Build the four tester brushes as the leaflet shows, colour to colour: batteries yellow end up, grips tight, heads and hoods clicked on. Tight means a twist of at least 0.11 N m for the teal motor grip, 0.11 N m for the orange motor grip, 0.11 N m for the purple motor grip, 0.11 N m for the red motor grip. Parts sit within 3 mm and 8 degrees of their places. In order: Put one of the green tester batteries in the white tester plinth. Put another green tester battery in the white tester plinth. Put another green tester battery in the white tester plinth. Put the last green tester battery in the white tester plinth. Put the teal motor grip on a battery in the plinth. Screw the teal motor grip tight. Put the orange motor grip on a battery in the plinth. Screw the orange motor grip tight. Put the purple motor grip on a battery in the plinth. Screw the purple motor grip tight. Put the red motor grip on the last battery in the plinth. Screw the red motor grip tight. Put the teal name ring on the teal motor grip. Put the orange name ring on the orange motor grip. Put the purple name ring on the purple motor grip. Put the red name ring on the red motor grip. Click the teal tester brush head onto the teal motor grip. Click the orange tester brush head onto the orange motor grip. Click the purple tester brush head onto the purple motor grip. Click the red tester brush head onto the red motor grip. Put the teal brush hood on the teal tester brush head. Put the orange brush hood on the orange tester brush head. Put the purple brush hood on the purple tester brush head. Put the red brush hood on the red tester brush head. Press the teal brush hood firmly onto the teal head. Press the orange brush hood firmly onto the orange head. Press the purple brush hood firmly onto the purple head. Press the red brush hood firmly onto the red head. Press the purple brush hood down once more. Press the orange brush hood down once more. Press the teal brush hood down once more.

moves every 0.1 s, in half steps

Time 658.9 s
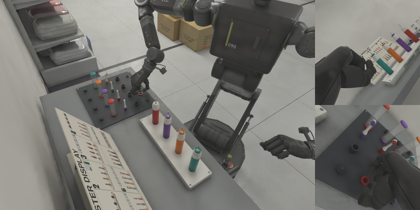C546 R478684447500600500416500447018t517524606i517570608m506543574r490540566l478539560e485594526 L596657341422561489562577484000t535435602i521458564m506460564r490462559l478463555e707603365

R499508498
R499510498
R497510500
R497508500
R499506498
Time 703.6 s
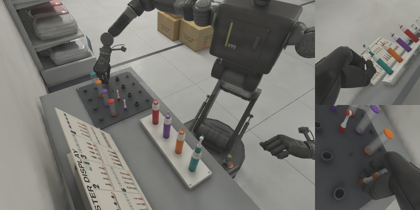C546 R430680467500600499470500405007t515535624i524557626m507557626r490540558l479540553e488591530 L596657341422561489562577484000t535435602i521458564m506460564r490462559l478463555e707603365

R502488499
R500484500r499501499l500501499
R500482500
R500480500
R500482500m499494497r500501499l500500499
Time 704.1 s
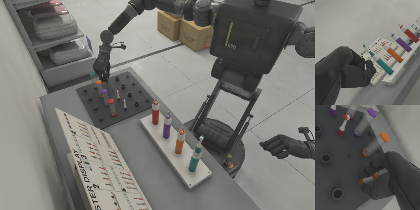C546 R430676467500600499470499405007t515535624i524557626m507557626r490542557l478542552e489590532 L596657341422561489562577484000t535435602i521458564m506460564r490462559l478463555e707603365

R502482499
R500484497
R500486497
hold
hold
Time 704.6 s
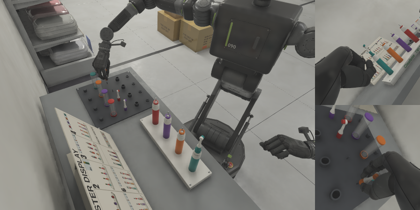C546 R430673467500600499470500405006t515535624i524557626m506556625r490542556l478542551e490589533 L596657341422561489562577484000t535435602i521458564m506460564r490462559l478463555e707603365

hold
R499490498
R500478500
R502466499
R502458499
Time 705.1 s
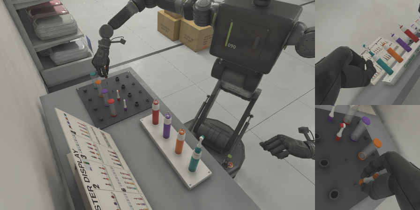C546 R430668468500600499470500405006t515535624i524557626m506556625r490542556l478542551e491588534 L596657341422561489562577484000t535435602i521458564m506460564r490462559l478463555e707603365

R500446497
R499436498e512498518
R505428491
R516426479
R537440460500502500500
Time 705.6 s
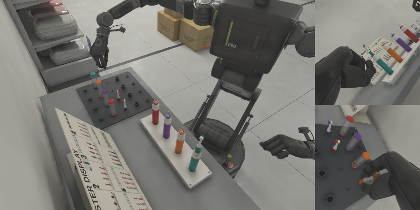C546 R432651465500600499469499405006t515535624i524557626m506556625r490542556l478542551e494587538 L596657341422561489562577484000t535435602i521458564m506460564r490462559l478463555e707603365

R554454440500506500500
R566464428499506498500
R572468423499506498500t503511497i499494498r500501500
R570468425499506498500t503513496i498493497m500494497
R567468424497506500500
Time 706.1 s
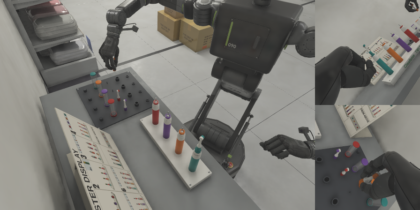C546 R450642447500600499464499407006t516536624i524557625m506556625r490543556l478542551e495585539 L596657341422561489562577484000t535435602i521458564m506460564r490462559l478463555e707603365

R566466426497506500500
R567466424499506498500
R567466424499506498500
R566466426499506498500
R563468425499506498500
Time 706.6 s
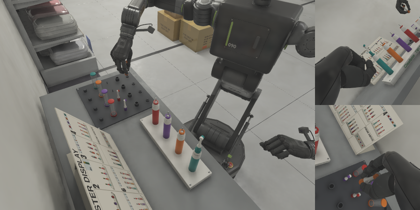C546 R467633428500600497459497409006t516536624i524557625m506556625r490543556l478542551e488587531 L596657341422561489562577484000t535435602i521458564m506460564r490462559l478463555e707603365

R563472423498506501500
R566480420
R565486418500502500500e456514412
R562490418e460510406
R561494417t501509497i499495498m500496498
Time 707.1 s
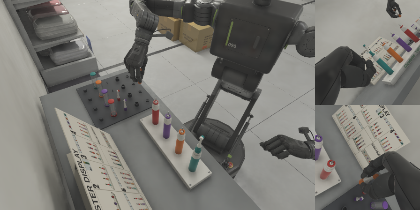C546 R484629407499600497457497410006t516536624i524557625m506556625r490543556l478542551e478591510 L596657340422561489562577484000t535435602i521458564m506460564r490462559l478463555e707602365

R563500415
R563502415
R565500418
R566498420e496502387
R565496421
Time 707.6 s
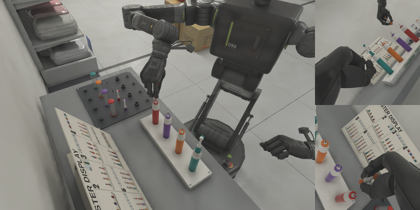C546 R501629385500600497457497410006t515536624i524557625m507556625r490543556l478542551e473595480 L596657340422561489562577484000t535435602i521458564m506460564r490462559l478463555e707603365

R564496420
R562498418
R561498419
R556498426e529496406
R548498435e529494422
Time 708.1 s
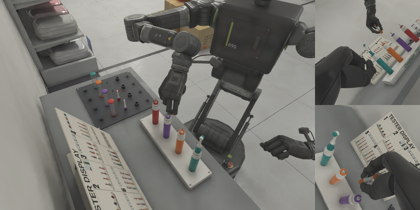C546 R518629364500600497457497410006t515536624i524557625m507556625r490543556l478542551e479595452 L596657340422561489562577485000t535435602i521458564m506460564r490462559l478463555e707603365

R538500446e529498438
R533504455i499495499m499496499e526502450
R523518471e519508466
R514528486
R505526496m500496498
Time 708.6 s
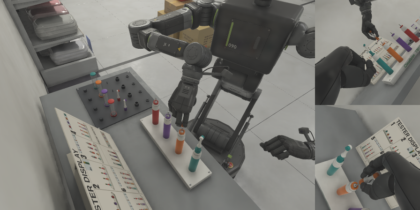C546 R524633355500600497457497410006t515536624i524557626m506556626r490543556l478542551e485596441 L596657340422561489562577485000t535435602i521458564m506460564r490462559l478463555e707603365

R501518502
R500508503
hold
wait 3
R498498504
R498498507
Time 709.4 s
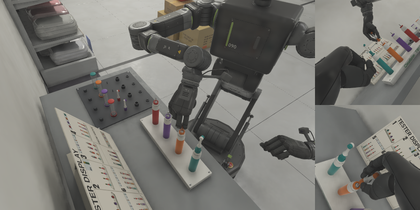C546 R524635355500600497457497410006t515536624i524557626m506556625r490543556l478542551e485598441 L596657340422561489562577485000t535435602i521458564m506460564r490462559l478463555e707603365

hold
hold
hold
R498500501497500500500t500508497
R500500503496500501500
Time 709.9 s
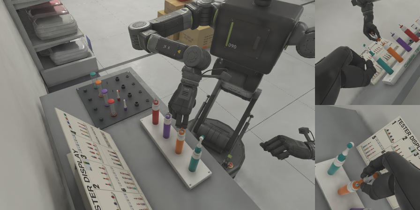C546 R524635356500600496457496410006t515536624i524557626m506556625r490543556l478542551e485598441 L596657340421561489562577485000t535435602i521458564m506460564r490462559l478463555e707603365

R498500504494500502500
R500500503494500502500
hold
hold
hold
R498500501
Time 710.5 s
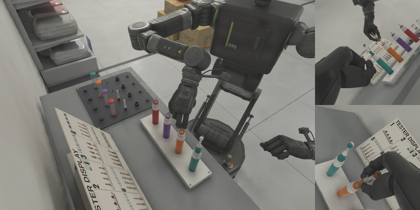C546 R524635356498600493457493410006t514536623i524557626m506556625r490543556l478542551e484599442 L596657340421561489562577485000t535435602i521458564m506460564r490462559l478463555e707603365

R497502503
R497504503
R500504503499500498500
hold
R498498501
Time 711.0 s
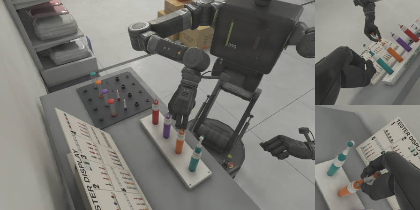C546 R524636356499600492457493410006t514536623i524557626m506556625r490543556l478542551e484600443 L596657340422561489562577485000t535435602i521458564m506460564r490462559l478463555e707603365

Rt502508498i499495498
hold
R500498503
R500500503
R500502503
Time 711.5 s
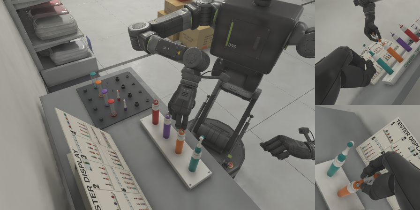C546 R524637356499600492457493410006t515535624i524556625m506556625r490543556l478542551e484599443 L596657340422561489562577485000t535435602i521458564m506460564r490462559l478463555e707603365

R500504503
hold
R498500501
R498500501
hold
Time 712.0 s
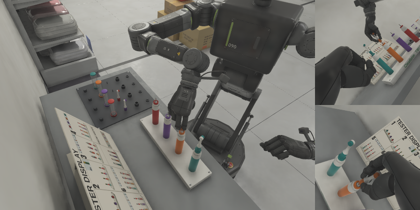C546 R524637356499600492457493410006t515535624i524556625m506556625r490543556l478542551e484600443 L596657340422561489562577485000t535435602i521458564m506460564r490462559l478463555e707603365

hold
R500500503
R500502503
R498504501
R498506501
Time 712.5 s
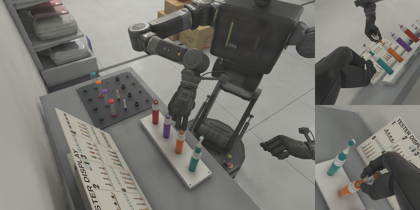C546 R524638356499600492457493410006t515535624i524556625m506556625r490543556l478542551e484600443 L596657340422561489562577484000t535435602i521458564m506460564r490462559l478463555e707603365

R500508503
R500510503t503511497i499494498m500495498
R500512503t503512496
Rt503513496i498493498
R500506503m499494497
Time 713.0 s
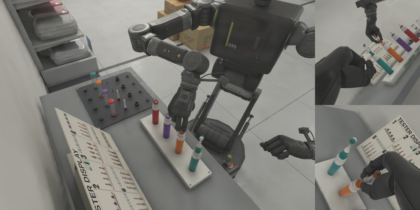C546 R524639356499600492457492410005t515536624i524556626m506556625r490543556l478542551e484601443 L596657340422561489562577484000t535435602i521458564m506460564r490462559l478463555e707603365

Rt502512496i498493497
hold
hold
Rt503518493i498490496m500492497
R500504503t503521492i497488496m500491496
R500506503
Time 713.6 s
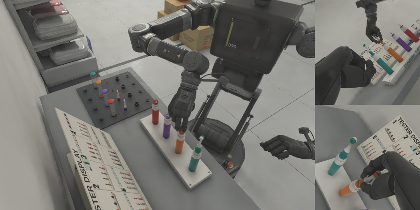C546 R524640356499600492457492410004t515537623i524556625m505556625r490543556l478542551e484601443 L596657340421561489562577484000t535435602i521458564m506460564r490462559l478463555e707603365

R498508501t503521492i497488495m500490495
R498510501
R498510501
R500512503
R498514501
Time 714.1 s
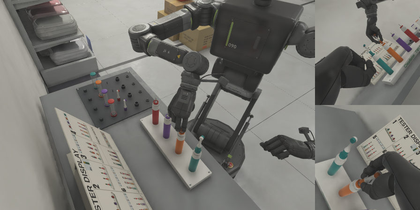C546 R524640356499600492457492410004t515537624i523556625m506556625r490543556l478542551e484602443 L596657340421561489562577484000t535435602i521458564m506460564r490462559l478463555e707603365

R498514501
R500514503
R500514503
hold
hold
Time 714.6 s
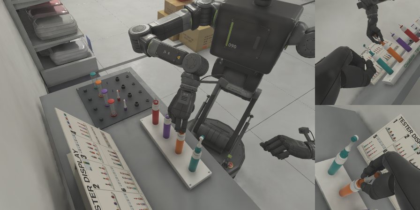C546 R524641356499600492457492410004t515537624i523556625m506556625r490543556l478542551e484603443 L596657340421561489562577484000t535435602i521458564m506460564r490462559l478463555e707603365

hold
R498510501
R498512501
R500512503
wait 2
Rt502519493i498489496m500492497
R498510501t502517493i499490496m500493497
R500506500t502516495i499491497m500494498
R500504500t502515495i498492497
R500502500t502514495
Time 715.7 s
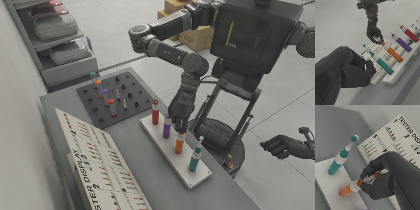C546 R524641356499600492457492410005t515536624i524556625m506556625r490543556l478542551e484603443 L596657340421561489562577484000t535435602i521458564m506460564r490462559l478463555e707603365

R501500502
R501498502t502513495i498493497m500495497
R501496502
R500494500t502513496
R500492500
Rm500494498
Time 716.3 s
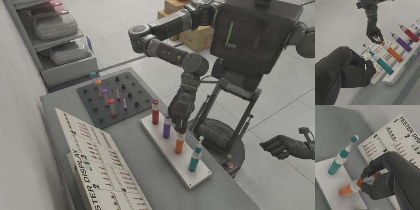C546 R524641356499600493457493410005t515536624i524556625m506556625r490543556l478542551e485602443 L596657340422561489562577485000t535435602i521458564m506460564r490462559l478463555e707603365

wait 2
Rt501507498i499496499m500497499
Rt500501500i499500500m500500499
Rt500499500i500501500m500501500
Rt500499500i500502500m500502500
Rt500499500i500502500m500502500
Rt500498500i500503500m500503500
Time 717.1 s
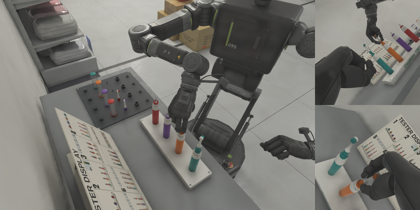C546 R524640356499600492457493410011t514533624i523559625m506559626r490543556l478542551e485602443 L596657340422561489562577485000t535435602i521458564m506460564r490462559l478463555e707603365

Rt501491499i500509500m500510499r500498503l500499503
Rt501492500i500509500m500511499r500497504
Rt500495500m500507500r500498507l501498506
Rm500501500l501499504
Rr500500504l500500503
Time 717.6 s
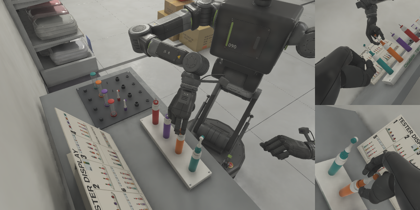C546 R524640356499600492457493410028t515525624i523568625m506569625r490540563l479539557e485602443 L596657340422561489562577485000t535435602i521458564m506460564r490462559l478463555e707603365

Rr500500502l500500502
Rr500500502
Rl501499502
Rr500500501
R500492503
R500484503e499484498
R500472503
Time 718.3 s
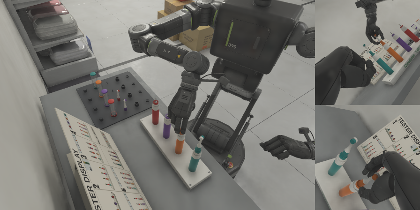C546 R524639356499600492457493410028t515525624i523568625m506568625r490540566l479539559e484601443 L596657340422561489562577485000t535435602i521458564m506460564r490462559l478463555e707603365

R498464504
R498452504
R500442503
R497436505
R493432511
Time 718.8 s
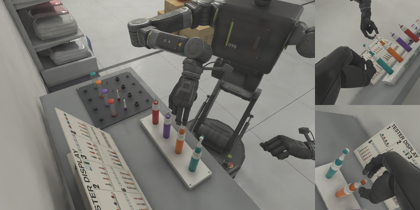C546 R524627356499600492457493410028t515525624i523568625m506568625r490540566l479539559e484594442 L596657340421561489562577485000t535435602i521458564m506460564r490462559l478463555e707603365

R478444530
R460474558e470486558
R439498578e460498587
R429508581503498500500e464506599
R425510576504494499500e471508604
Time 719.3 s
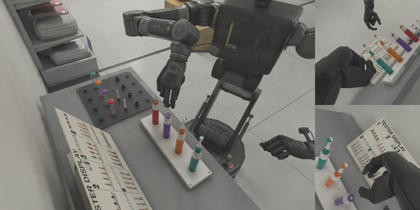C546 R513621370499600493457493410028t515525624i523568625m506568625r490540566l479539559e477592458 L596657340422561489562577485000t535435602i521458564m506460564r490462559l478463555e707603365

R424514572504492499500
R425522569504492499500
R420520570504492499500
R419522571504492499500
R420524573504492499500
